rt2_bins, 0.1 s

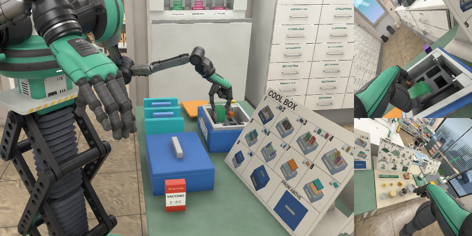R 529 -250 400, 1 0 -100, 100 0 1, 96, tips 15 -12 123, 21 106 124, 4 106 125, -13 107 122, -28 104 102. L 341 522 127, -2 -3 -100, -72 -69 3, 24, tips 15 -19 124, 15 -73 126, 7 -44 67, -10 -42 58, -22 -41 54. Base. Camera 922 -587 630, -53 74 -41, 81 59 1

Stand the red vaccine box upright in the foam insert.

0 128 128 128 128 128 128 0 128 128 128 128 128 128 128 128 128 128 128 128 128 128 128 133 113 133 128 128 115 192 128 128 128 128 127 128 128 128 129 128 129 130 128 128 130 128 128 128
